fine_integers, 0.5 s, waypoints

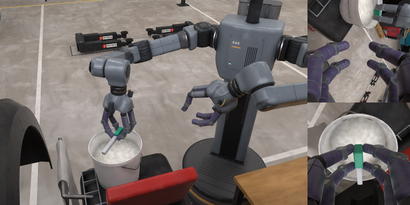R 758 -331 225, 14 0 -99, 0 100 0, 12, tips 22 -16 175, 22 15 175, -22 15 175, -22 -15 176. L 656 -67 351, 0 -71 -71, 0 -71 71, 39, tips 22 29 176, 22 -29 176, -22 -29 175, -22 29 176. Camera 1432 171 933, -74 -38 -56, -45 89 0
75834,-33124,22497,1,30045,39,1231,2211,-1604,17511,2211,1546,17499,-2211,1548,17514,-2211,-1520,17598,65563,-6700,35051,23554,-31,41,3945,2206,2950,17573,2211,-2916,17578,-2211,-2935,17541,-2211,2911,17557

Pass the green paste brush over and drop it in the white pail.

75648,-33148,19978,3,30044,43,0,2212,-344,16946,2211,-239,16708,-2211,-265,16708,-2211,299,16791,65555,-6704,35057,23555,-32,42,3966,2205,2960,17571,2211,-2971,17571,-2211,-2946,17534,-2211,2923,17551
